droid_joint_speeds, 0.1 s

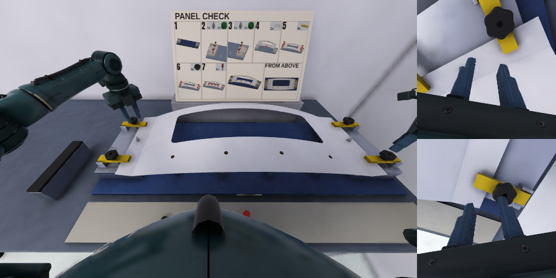R joints 60 79 -46 70 79 -100 133, 409 -611 159, 1 -2 -100, 58 -82 2, 31. L joints 84 41 -78 66 82 -96 -107, 579 311 141, 1 0 -100, 75 -66 1, 31. Torso joints 360. Base. Head 0 46. Camera 110 0 493, 70 0 -72, 0 -100 0

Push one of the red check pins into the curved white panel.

[-0.23, 0.29, -0.03, 1.08, 0.36, 0.17, -0.40, 0.72, 0.07, 0.27, -0.17, 1.07, 0.31, 0.03, 1.13, 0.72, -0.001, 0.000, 0.000, 0.00, 0.00, 0.00]
